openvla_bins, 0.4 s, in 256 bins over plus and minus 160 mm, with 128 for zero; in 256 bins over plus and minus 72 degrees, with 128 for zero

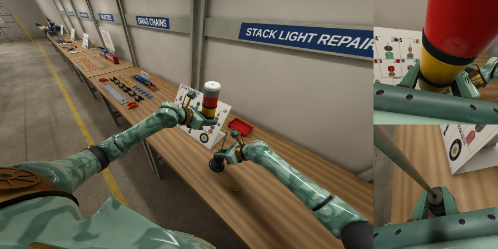R 171 148 647, -50 21 84, 69 -49 53, 27. L 102 -28 554, 80 2 60, 47 59 -65, 55. Base. Camera 668, 0 -73 -68

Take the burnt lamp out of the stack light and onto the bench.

128 97 100 128 128 128 0 128 128 128 128 128 128 106 128 128 128
